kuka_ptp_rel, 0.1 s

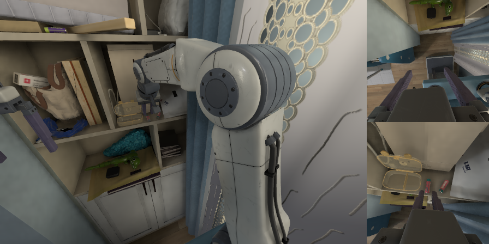R joints -15 10 91 -10 46 18, 791 -83 59, 57 2 -82, 3 -100 0, 19. L joints 5 -5 88 0 97 -5, 572 211 119, 0 0 -100, 0 -100 0, 80. Torso joints 760. Camera 243 -34 324, 79 -32 -52, -37 -93 0

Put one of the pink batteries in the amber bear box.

R: PTP_REL {A1 0.07, A2 0.75, A3 -0.70, A4 -0.15, A5 -0.03, A6 0.26}
